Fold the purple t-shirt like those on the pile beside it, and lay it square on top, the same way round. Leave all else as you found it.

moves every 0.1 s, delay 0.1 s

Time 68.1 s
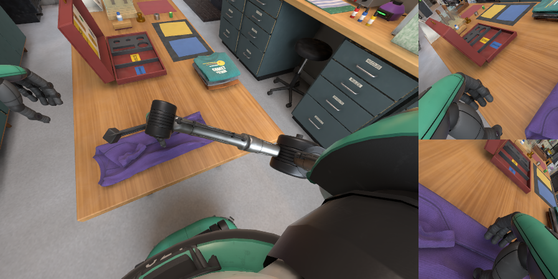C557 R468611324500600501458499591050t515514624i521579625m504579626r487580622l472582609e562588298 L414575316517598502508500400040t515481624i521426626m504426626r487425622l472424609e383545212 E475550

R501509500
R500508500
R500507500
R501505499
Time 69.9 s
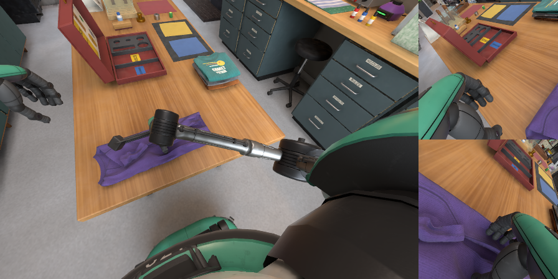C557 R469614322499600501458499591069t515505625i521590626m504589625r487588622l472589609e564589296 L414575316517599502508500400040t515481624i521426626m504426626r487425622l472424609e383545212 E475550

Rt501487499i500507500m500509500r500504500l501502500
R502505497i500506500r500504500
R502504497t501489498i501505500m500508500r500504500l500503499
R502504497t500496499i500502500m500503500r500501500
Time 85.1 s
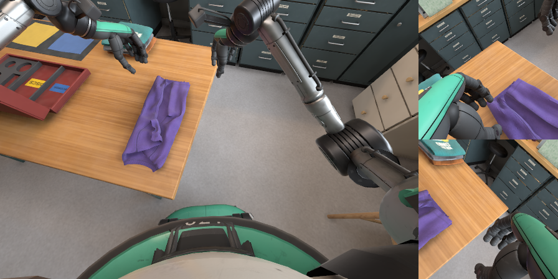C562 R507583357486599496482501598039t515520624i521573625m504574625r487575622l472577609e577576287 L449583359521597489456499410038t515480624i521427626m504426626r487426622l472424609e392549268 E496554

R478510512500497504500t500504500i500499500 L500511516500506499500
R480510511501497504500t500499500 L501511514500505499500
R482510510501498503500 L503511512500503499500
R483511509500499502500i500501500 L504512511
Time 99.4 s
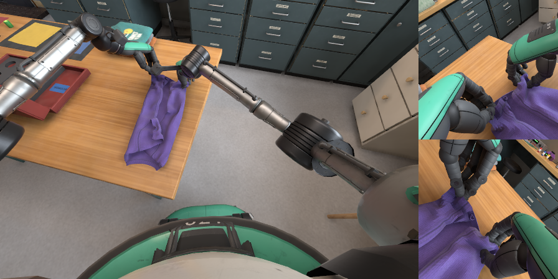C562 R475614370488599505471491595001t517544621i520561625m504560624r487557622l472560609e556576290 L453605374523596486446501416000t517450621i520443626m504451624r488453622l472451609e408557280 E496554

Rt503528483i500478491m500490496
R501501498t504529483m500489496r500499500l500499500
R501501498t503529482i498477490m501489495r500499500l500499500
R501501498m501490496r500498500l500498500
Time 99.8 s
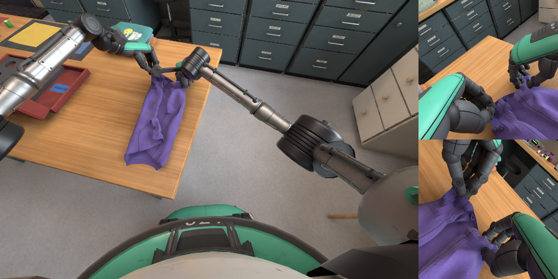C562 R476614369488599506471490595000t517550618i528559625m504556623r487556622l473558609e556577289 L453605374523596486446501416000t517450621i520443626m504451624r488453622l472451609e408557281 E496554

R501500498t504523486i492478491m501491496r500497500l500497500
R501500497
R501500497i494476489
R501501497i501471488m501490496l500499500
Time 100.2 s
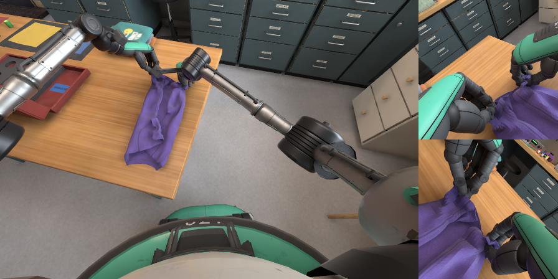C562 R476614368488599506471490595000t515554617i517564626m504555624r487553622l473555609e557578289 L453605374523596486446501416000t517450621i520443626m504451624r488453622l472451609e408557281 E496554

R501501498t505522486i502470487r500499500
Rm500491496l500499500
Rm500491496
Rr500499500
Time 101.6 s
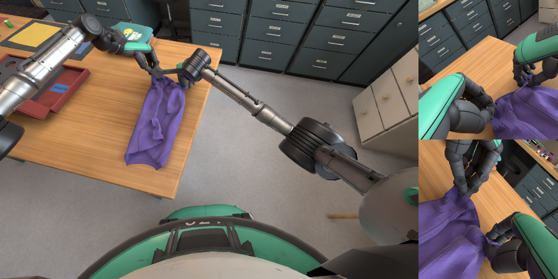C562 R476614367488599506471490595000t517554618i521564627m504551623r487551622l472553609e558578289 L453605374523596486446501416000t517450621i520443626m504451624r488453622l472451609e408557281 E496554

Rl500499500
Rt503523485
hold
hold
Ri499468486
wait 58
R500499500 L500499500
R500496500499500500500
R500491500499500501500 L499497499501499500500
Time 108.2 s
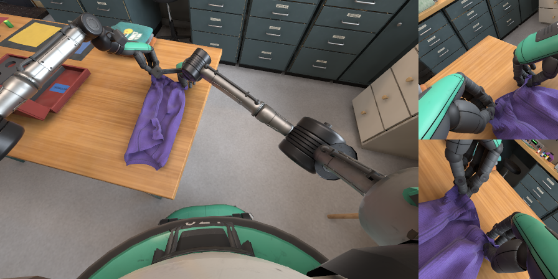C562 R476613367488599506471491595000t517555618i521564627m504550623r487550622l472552609e558578289 L453605374523596486446501416000t517450621i520443626m504451624r488453622l472451609e408557280 E496554

R500486500499500503500 L499496498
R500483499498500503500 L499496498
R501482499498499503500 L499496498
R501483500499499503500 L499495498501499499500
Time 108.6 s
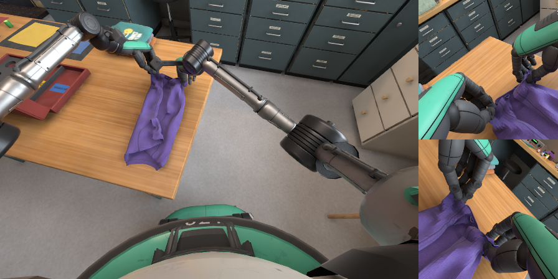C562 R476607367484599504471492595000t517555618i521564627m504550623r487550622l472552609e559577289 L453603374523596488446502416000t517450621i520443626m504451624r488453622l472451609e407557280 E496554

R501485499499500503500 L499494497
R500485498499500502500 L499493495
R500486497499500502500 L498492494501500500500
R499486495499500502500 L499490493
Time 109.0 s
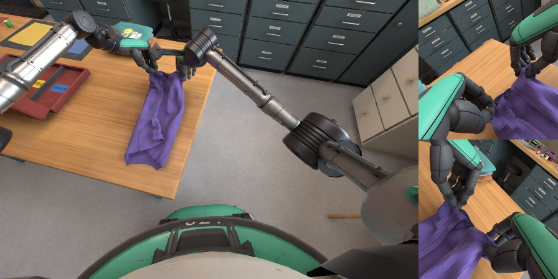C562 R476601366481598502470492595000t517555618i521564627m504550623r487550622l472552609e560576290 L452601372524596489447503415000t517450621i520443626m504451624r488453622l472451609e405557278 E496554

R499487493 L499489492501500500500
R499487492499501502500 L498487491
R499487490 L498486489e488493492
R499487489499500502500 L498485488501500500500
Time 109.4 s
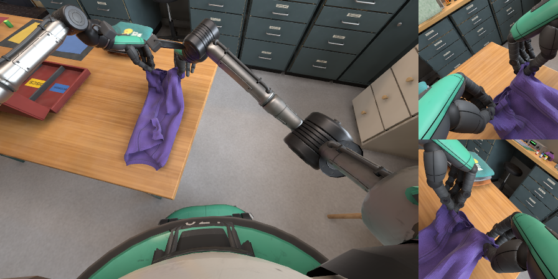C562 R476595363478597501472492596000t517555618i521564627m504550623r487550622l472552609e561576290 L452596369524597490447505415000t517450621i520443626m504451624r488453622l472451609e401556275 E496554

R499488489e506498501 L498486488
R499489489500500502500e509495503 L498487488
R499489489e511493504 L498489488501500499500
R499490488e508496503 L498490487
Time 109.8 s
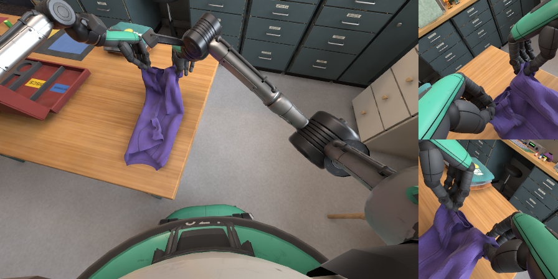C562 R476590358475597501472492596000t517555618i521564627m504550623r487550622l472552609e563576290 L451590364524597492447506415000t517450621i520443626m504451624r488453622l472451609e396553271 E496554

R498491488e504499501 L497490486501500500500
R497491486500500500500 L497490485501500500500
R498491485501500500500 L498490485502500499500
R498493484 L498492484
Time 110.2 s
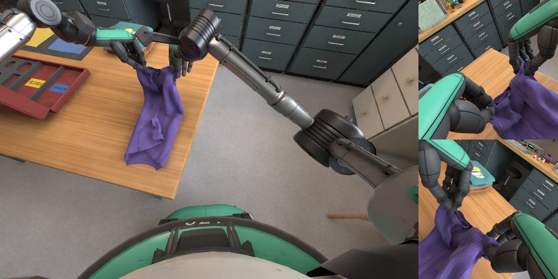C562 R475586352475597502472491596000t517555618i521564627m504550623r487550622l472552609e565575291 L450585358525597494448508415000t517450621i520443626m504451624r488453622l472451609e391551265 E496554

R498493484501500500500 L498492483501501500500
R497495484e498506495 L497493483502501500500
R497496484501500499500e497507494 L497495483
R497496483 L497497482501500499500
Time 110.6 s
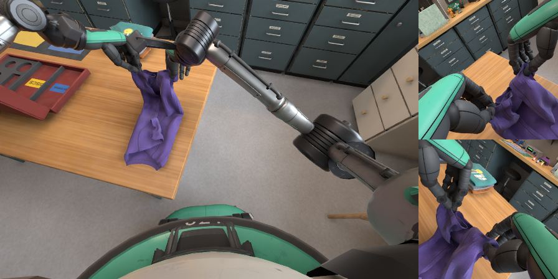C562 R474584346475597503472489595000t517555618i521564627m504550623r487550622l472552609e566576289 L449583350525597497447511416000t517450621i520443626m504451624r488453622l472451609e386549259 E496554

R497498481502500500500 L497498481502500499500
R497499480502499500500 L497498479502500500500
R497498480502499499500 L497498478502500500500
R497498481502500499500 L497498479502500500500
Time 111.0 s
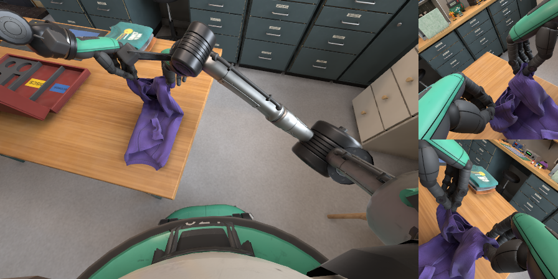C562 R473583338475597506472487595000t517555618i521564627m504550623r487550622l472552609e566579287 L447582342525597500447514416000t517450621i520443626m504451624r488453622l472451609e382547250 E496554

R497499483 L497499481
R497500487501500500500 L498499486501500499500
R498499492 L498500491
R500500496 L499500496
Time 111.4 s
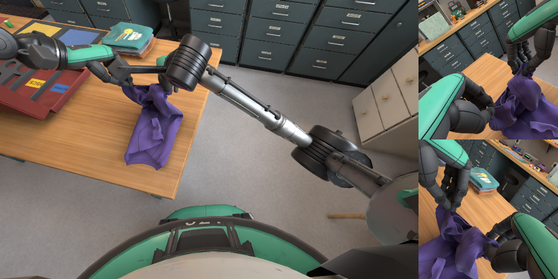C562 R472582331476597509472484595000t517555618i521564627m504550623r487550622l472552609e566581286 L446581335526597502448516416000t517450621i520443626m504451624r488453622l472451609e378542242 E496554

hold
R500500500
hold
hold
hold
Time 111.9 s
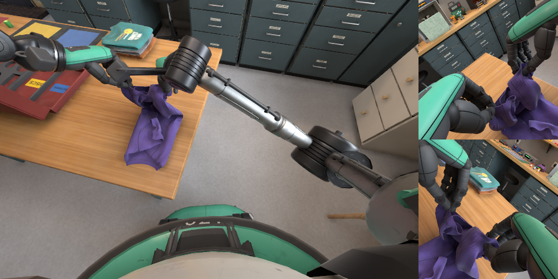C562 R472582331476597509472485595000t517555618i521564627m504550623r487550622l472552609e565581285 L446581334526597502448516416000t517450621i520443626m504451624r488453622l472451609e378541241 E496554

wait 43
R500500497501500500500 L500501496501500500500
R499502493 L499502493
R499504488501500500500 L497503488501500500500
R499505485502500499500 L497505484502500500500
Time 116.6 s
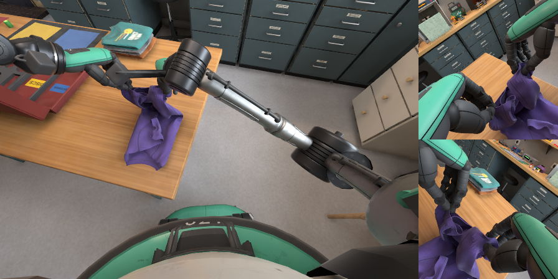C562 R472583329476597509472484595000t517555618i521564627m504550623r487550622l472552609e566581285 L446582333526597503447516416000t517450621i520443626m504451624r488453622l472451609e377540239 E496554

R499506482 L496506481502500500500
R498508480502500500500 L496507480502500500500
R498509481502500500500e504504495 L496508481502500499500
R499509483502499499500 L497508482502500499500
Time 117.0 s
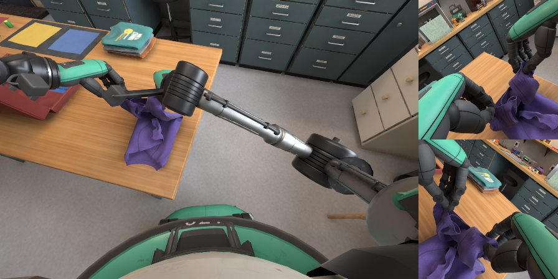C562 R472586322476596512472481594000t517555618i521564627m504550623r487550622l472552609e567584282 L444585325526596506448519417000t517450621i520443626m504451624r488453622l472451609e376534231 E496554

R499508485 L497509484502500500500
R499509486501500500500 L497510485
R499510487502500500500 L497510485501500500500
R499511487502500499500 L497511486502500499500
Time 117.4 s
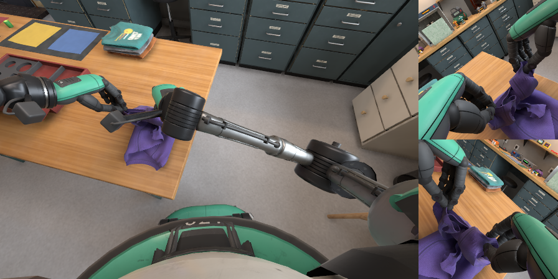C562 R471589315477596515472479594000t517555618i521564627m504550623r487550622l472552609e568586279 L443589318526596508448521417000t517450621i520443626m504451624r488453622l472451609e375527225 E496554

R499511487502500499500 L498512487
R499511488 L498512487501500500500
R499511489501500500500 L498512488502500500500
R499510490502500500500 L498512489
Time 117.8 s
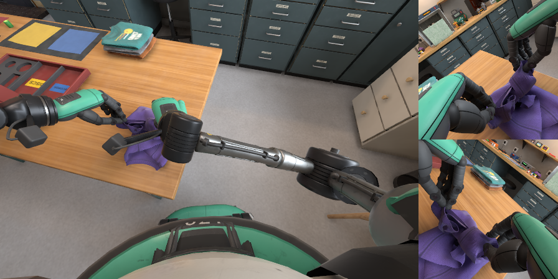C562 R471594310477596517472477593000t517555618i521564627m504550623r487550622l472552609e569588276 L442594312527596510448524418000t517450621i520443626m504451624r488453622l472451609e376522221 E496554

R499510491 L498512490501500500500
R499511492501499500500 L498511491501500500500
R499512492501499500500 L499512492501500500500
R500512493501500500500e503501497 L499513492501500500500
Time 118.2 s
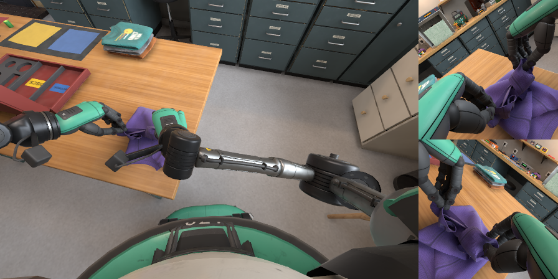C562 R470599306477595519471474592000t517555618i521564627m504550623r487550622l472552609e570589273 L441599308527595513448526418000t517450621i520443626m504451624r488453622l472451609e376520220 E496554

R500512492501500499500 L498513492501500500500
R499510493 L498512492501500500500
R499509494501500500500 L499510493501500500500
R499508495 L499509495501500500500
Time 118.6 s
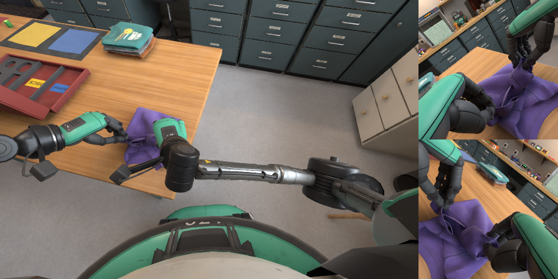C562 R470604303478595521471473592000t517555618i521564627m504550623r487550622l472552609e571590272 L441605304527595514448527419000t517450621i520443626m504451624r488453622l472451609e376521219 E496554

R500506497501500500500 L499507496501500500500
R500503498 L500504498
R500501499 L500501499
hold
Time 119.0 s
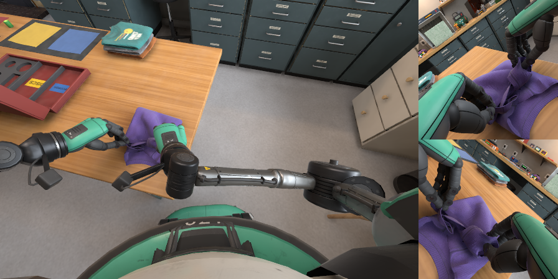C562 R470606302478595522471472592000t517555618i521564627m504550623r487550622l472552609e572591270 L440608303527595516448528419000t517450621i520443626m504451624r488453622l472451609e376522218 E496554

R500500500
hold
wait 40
R500501500499500500500 L500501500
R500503500 L500502500499500500500
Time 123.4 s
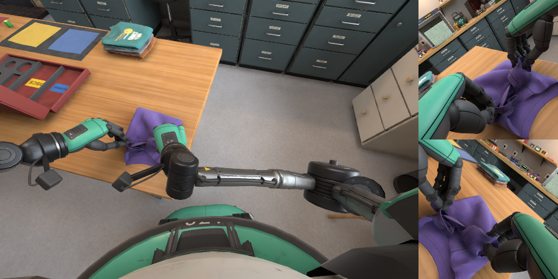C562 R469607302478595522471472592000t517555618i521564627m504550623r487550622l472552609e572591270 L440608303527595515448528419000t517450621i520443626m504451624r488453622l472451609e376522218 E496554

R500503500498500500500 L500503500498500500500
R501503500497500501500 L500503500497500500500
R501502500496500501500t502514492i499474490m501497498r500502500l500502500 L500501500496500501500t500496498i500511496m500500499r499498500l500497500
R501500499496500500500t499496502i500485495m501503501r500505500l500506500 L499500500496500501500t499505502i500506498m500496501r499494500l498492501
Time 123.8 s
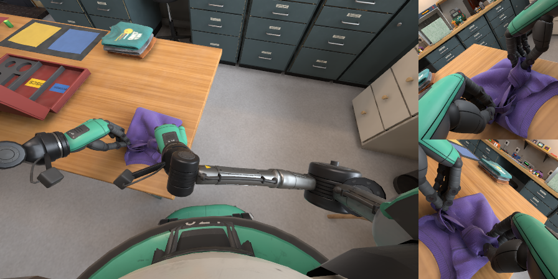C562 R470608302477596518471475593000t517555618i521564627m504550623r487550622l472552609e572591270 L440609303527595512448525418000t517450621i520443626m504450624r488453622l472451609e376523219 E496554

R500500498497500500500t498480506i500496498m500510502r500511500l500510500 L499500499497500501500t498516503i500497499m500489501r500490500l499485501
R500499498497500501500t497480506i500493498m500508502r500506500l500506500 L499499498497500500500t498513503i500500499m500494501r500492500l500492500
R501499497497500501500t497473506i499499498m500514502r500509500l500508500 L499499497497500500500t499517503i500494499m500490501r501492499l501493499
R501500496497500500500t498488502i500501500m500505501r500503500l500503500 L498499497497500501500t500506501i500497500m500497501r500495500l501498499
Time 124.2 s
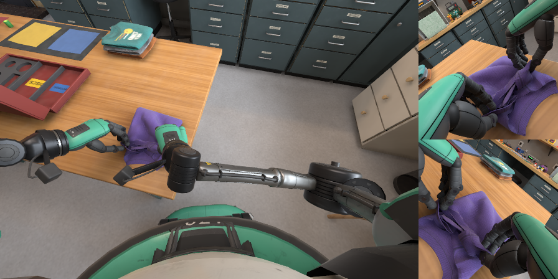C562 R470608301476596513472480594006t516538623i521559625m504558625r487559622l472560609e572591270 L440609302527596507448520417006t515463624i521442625m504442625r487443622l472439610e376522220 E496554

R501500496497500500500t500492500i500507500m500507500r500507500l500508500 L498500496497500501500t500507500i500493500m500493500r500491500l501493499
R500499495t500501500i500503500m500501500r500502500l500503500 L498500496498500500500t500500499i500498500m500499499r500497500l500497500
R500499495497501500500t500496500i500508500m500506500r500507500l500508500 L499500496497500500500t500506500i500494500m500494500r500493500l500493500
R500500495496501501500t500495500i500506500m500505500r500506500 L499499497497500501500t500507500i500493500m500494500r500493500l500493500
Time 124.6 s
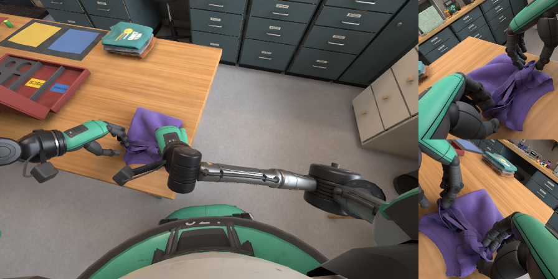C562 R470608299476597510472483594022t515528625i521564625m504565625r487565622l472567609e572592269 L439609300526597503448517416018t515470624i521436625m504436625r488436621l472434609e376521220 E496554

R500500493497500501500 L499499496497500501500
R499499491497500500500i500502500m500502500 L499499495497500500500m500497500r500497500
R498498490497500500500e497500501 L499499495497500500500
R498498490497500500500 L499498495497500500500
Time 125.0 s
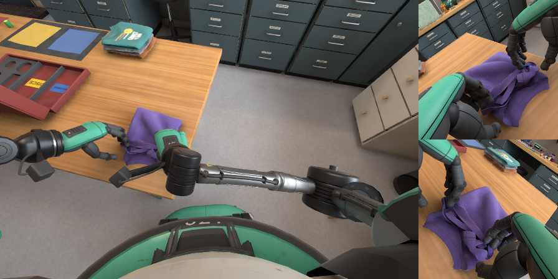C562 R470608295475597505472488595032t515523624i521570625m504570625r487571622l472572609e571593268 L439609298525597498448512416032t515477624i521430625m504430625r488429622l473427609e376520219 E496554

R499498492497500501500 L500498496496500501500
R499497493497500501500 L500497498497500501500
R500495498497500500500 L501494500498500500500
R500491502498500500500 L501491502498500500500
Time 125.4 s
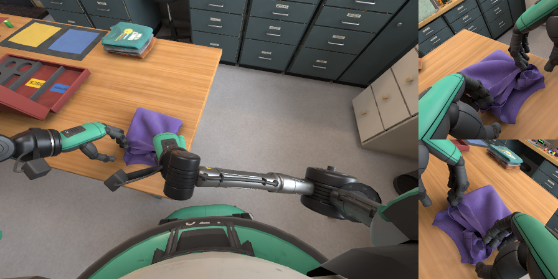C562 R469607292475597501472492596032t515523624i521570625m504570625r487571622l472572609e570593267 L438608297524597494448508415032t515477624i521430625m504430625r488429622l473427609e376519219 E496554

R500487506498500500500 L501487505498500500500
R501484508498500500500 L501484508498500500500
R502481510 L501482509498500500500
R501480511499500501500 L502482510498500500500
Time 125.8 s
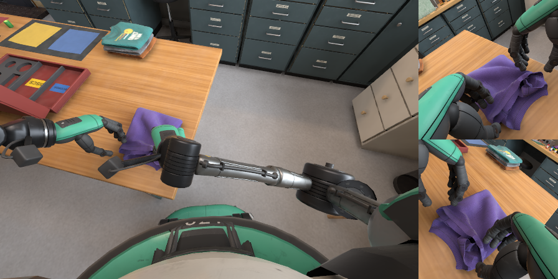C562 R470601295475597498472495596032t515523624i521570625m504570625r487571622l472572609e568592269 L439602299524597491448505415032t515477624i521430625m504430625r488429622l473427609e376518219 E496554

R501482512498500501500 L502483511
R501485513498500500500t500499500i500501500m500501500r500501500l500502500 L502485511499500500500t500501500i500499500m500499500r500499500l500499500
R502487514 L502488513498500500500
R503488516499500500500t500498500i500502500m500502500r500502500l500502500 L502489516t500502500i500498500m500498500r500498500l500498500
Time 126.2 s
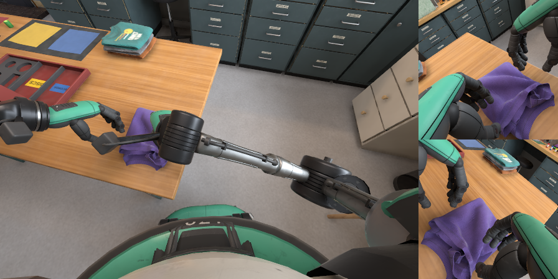C562 R470594300474596495472497596033t515523624i521570625m504571625r487571622l472573609e566591273 L440595304524596489448503415033t515477624i521429625m504429625r488429622l473427609e376520220 E496554

R503490520 L503490520
R503490523499500500500t501498500i500502500m500502500r500502500l500502500 L503491522499500501500t501502500i500498500m500498500r500498500l500498500
R504490525499500501500e501492511 L504491524m500498500
R504491526t500498500i500502500m500502500r500502500l500502500e502492511 L504491525499500500500t500502500i500498500m500498500r500498500l500498500
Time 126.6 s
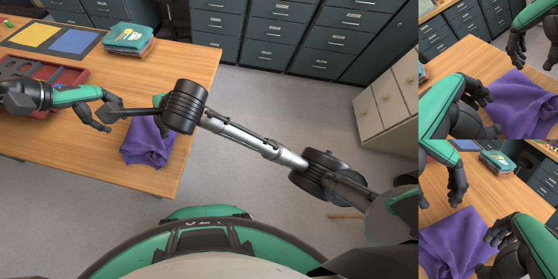C562 R471589309474596494472499596037t515521624i521573625m504573625r487573622l472575609e565588276 L441591313523596487447501415037t515479624i521427625m504427625r487427622l473425609e375527226 E496554

R504491525t500498500i500502500e500492510 L504492525t500502500
R504492523499501500500t500497500i500502500m500502500r500502500l500502500 L504493524t500503500i500498500m500498500r500498500l500498500
R504493521t500498500i500502500m500502500 L503494521500500500500t500502500
R503495518t500498500i500502500m500502500r500502500l500503500 L503495517t500502500i500498500m500498500r500498500l500498500
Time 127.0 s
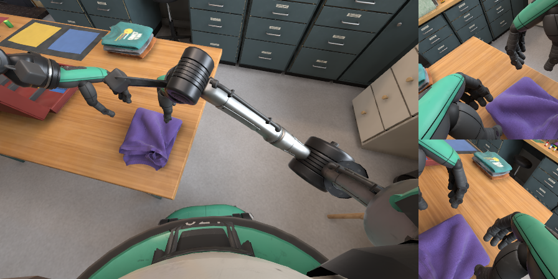C562 R473586319474596492472500596041t515519624i521575625m504575625r487575622l472577609e565585281 L442588323524596486447501415041t515481624i521425625m504425625r487425622l472423609e376538235 E496554

R502496513m500502500 L502496512r500498500l500498500
R501498508 L501497508500500501500m500499500
R501498504 L501499504
L501500501500500500500
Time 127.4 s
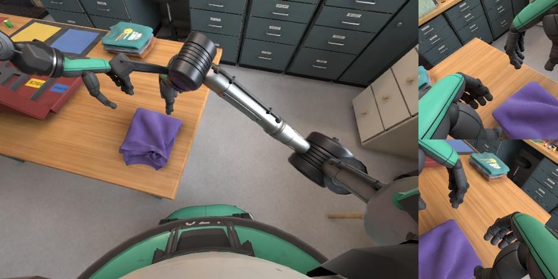C562 R473585324474596492472500596045t515517624i521576625m504577625r487577622l472580609e564583283 L443586328523596485447500415044t515483624i521423625m504424625r487423622l472421609e378542241 E496554

hold
hold
R500502500 L501501501
R500505501 L502504502
R499508503500501500500 L504507504501501500500
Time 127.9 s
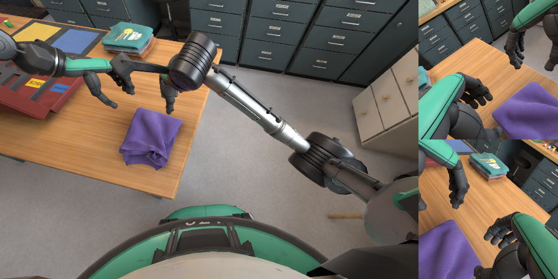C562 R474585325474596493472500596045t515517624i521576625m504577625r487577622l472580609e564583283 L443587329523596486447500415044t515483624i521423625m504423625r487423622l472421609e378543242 E496554

R499511505501502499500 L507509506501502500500
R498514505501502499500 L508512507501502501500
R499517505501502499500 L508514508501502501500
R499518506501503499500 L509515509502503501500
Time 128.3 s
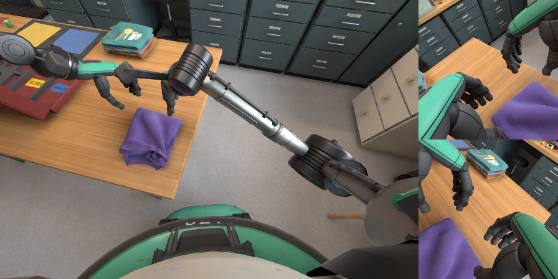C562 R473591327475597494475499597045t515517624i521576625m504577625r487577622l472580609e565584282 L446591331522596486445501416044t515483624i521423625m504423625r487423622l472421609e380546245 E496554

R499517506502503499500 L509516509502503501500
R498517505502502499500 L508516508502503501500
R499517504501503499500 L507515506
R499515503501503499500 L505514504502502500500
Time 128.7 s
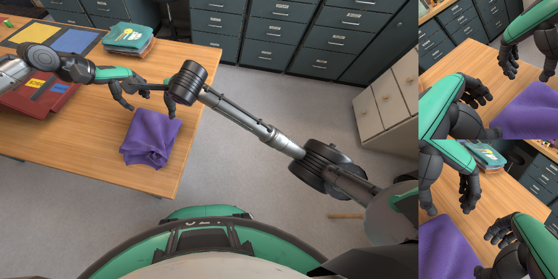C562 R472598329476597497479498598045t515517624i521576625m504577625r487577622l472580609e565586280 L449598335521597488441502419044t515483624i521423625m504423625r487423622l472421609e383552249 E496554

R499513501501502499500 L503512503502502500500
R500511500 L501511501
R500510500 L501510500500501500500
R501510500e504500499 L501511500
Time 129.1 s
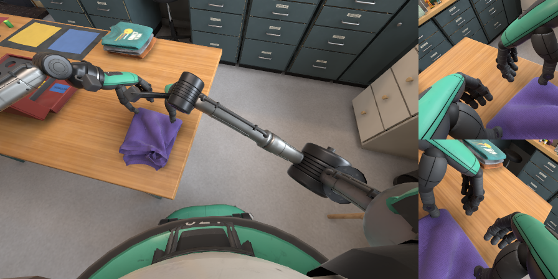C562 R472604330477597498481497598045t515517624i521576625m504577625r487577622l472580609e564587278 L451604336520597489440503420044t515483624i521423625m504423625r487423622l472421609e384555250 E496554

R501509500 L500511500
R500509500 L500511500
R500509499 L500510500
R500508499 L500510500
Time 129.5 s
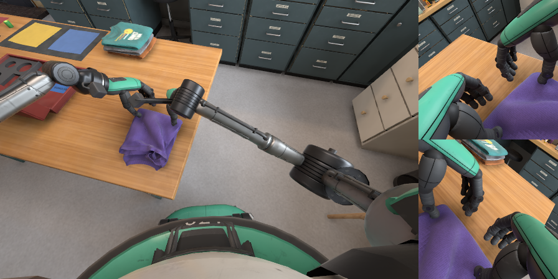C562 R472608330477597498481497598045t515517624i521576625m504577625r487577622l472580609e566588277 L451609337520597488439503421044t515483624i521423625m504423625r487423622l472421609e385556250 E496554

R500508500 L500510500
R500508500 L500509499
R501507500 L500508499
R501506500t500499500 L500507500
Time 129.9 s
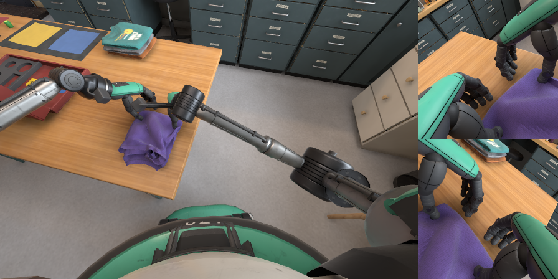C562 R472612330477597498481497598045t515517624i521576625m504577625r487577622l472580609e566588276 L451613337520597488439503421044t515483624i521423625m504423625r487423622l472421609e386558250 E496554

R501506500 L500506500t500501500
R500506500t499499500 L500505500
R500507500 L500505500
Rt498498501 Lt500500501
hold
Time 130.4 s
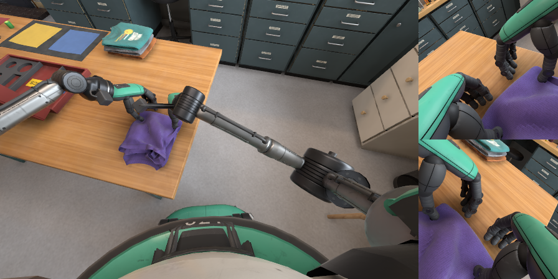C562 R472612331477597498481497598044t516518624i521576625m504577625r487577622l472580609e566589276 L450614337520597489439503421045t515483624i521423625m504423625r487423622l472421609e386559251 E496554

R500506500
Rt497498500
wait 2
Rt497497501
Lt499501500
R500506500500500500500 L500505500499500500500
R500506500498500500500t497497500 L500505500498500500500
R501506501497500500500t497497500 L500504500497500501500
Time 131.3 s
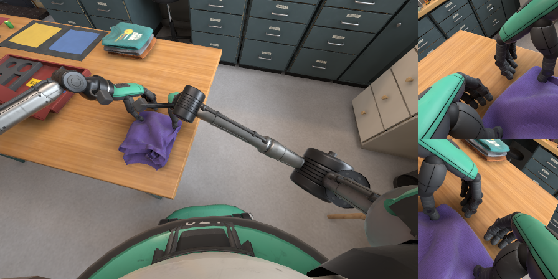C562 R472612331476597498481498598044t515518625i521576625m504577625r487577622l472580609e566589276 L450614337520597488439502421045t515483625i521423625m504423625r487423622l472421609e386559251 E496554

R501505501497500500500t497498500m500499500r500499500l501499500 L500504500496500501500t499500500i500501500m500501500r500501500l500501500
R500505499498500500500t499502500i500499500r500495500l501495500 Lt500497500i500502500r500506500l500506500
R500505498t500509499i500496500m500498500l500494500 L499503499t500492499i500504499m500503499
R501505497t501518497i500491499m500495499r500495500l500495500 L499503498t500498500i500501500m500501500r500504500l500504500
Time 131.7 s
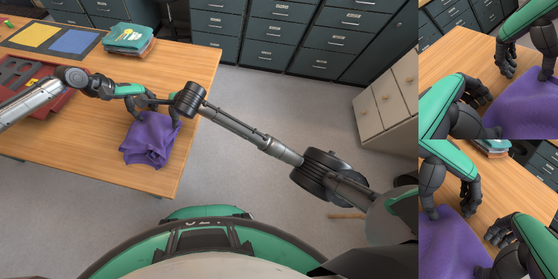C562 R472612331476597493481502598044t516517624i521576625m504576625r487576622l473578609e565588276 L451614337518597483439498421043t515483624i521424625m504424625r487424622l472422609e387559253 E496554

Rt502529492i500485497m500492498r500496500l500497500 L499503498t500489498i500505499m500503499r500503500l500503500
R501505498t501526492i500486497m500491498r500495500l500496500 L499503499t500499500i500501500m500502500r500501500l501500500
Rt500511497i500493499r500493500l500495500 L499503499t500492499i500504500r500502500l500502500
R500504497t499501501i500497500m500496500r500492500l500494500 L499502498t501478494i499511498m500506499r500502500l500502500
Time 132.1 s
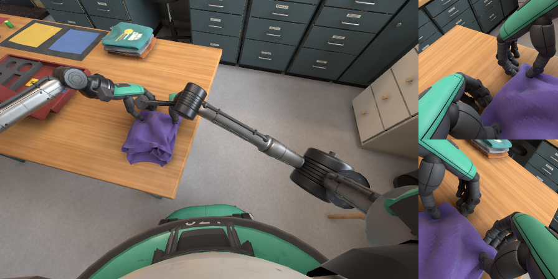C562 R472612330476597494481501598009t517542619i521563623m504569624r487572622l472572609e566589276 L450615336518597483439498421034t516477624i521428625m504427625r487429622l472427609e387559252 E496554

R500504496t499496503i500498500r500492500l500495500 L499503498t503463486i499519495m500510497l500503500
R500504496t499495502m500499501l500496500 L499502498501500499500t504463483i499521493m500512496r500503500l500504500
R501504497500500500500t499494503i500499501m500499501r500496500l500496500 Lt502479490i500514495m500510497r500505500l500505500
R501504497t499496502r500497500 L499501498t501485494i500514496m500507499r500506500l500505500
